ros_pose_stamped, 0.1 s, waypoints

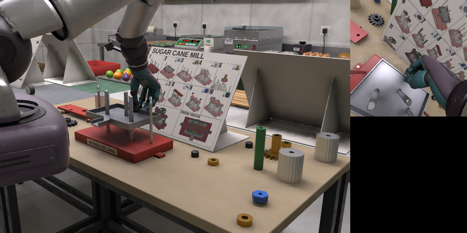R 494 360 100, -30 -6 -95, 90 32 -30, 0, tips 15 40 124, 21 52 125, 3 52 125, -13 49 121, -28 51 109. Base. Camera -14 -616 391, 53 80 -28, 83 -55 1
pose: {position: {x: 0.4944, y: 0.3603, z: 0.0996}, orientation: {x: -0.572, y: -0.806, z: 0.110, w: 0.106}}
gripper: {position: 0.0000}
thumb: {thumb_x: 0.0146, thumb_y: 0.0399, thumb_z: 0.1239}
index: {index_x: 0.0213, index_y: 0.0523, index_z: 0.1247}
middle: {middle_x: 0.0034, middle_y: 0.0524, middle_z: 0.1248}
ring: {ring_x: -0.0127, ring_y: 0.0494, ring_z: 0.1213}
little: {little_x: -0.0280, little_y: 0.0512, little_z: 0.1094}
base: {forward: 0.0000, left: 0.0000, turn_left: 0.000}

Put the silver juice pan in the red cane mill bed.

pose: {position: {x: 0.4938, y: 0.3606, z: 0.0533}, orientation: {x: -0.576, y: -0.803, z: 0.110, w: 0.106}}
thumb: {thumb_x: 0.0196, thumb_y: 0.0819, thumb_z: 0.0969}
index: {index_x: 0.0183, index_y: 0.0252, index_z: 0.1082}
middle: {middle_x: 0.0044, middle_y: 0.0484, middle_z: 0.1239}
ring: {ring_x: -0.0112, ring_y: 0.0424, ring_z: 0.1179}
base: {forward: 0.0000, left: 0.0002, turn_left: 0.000}
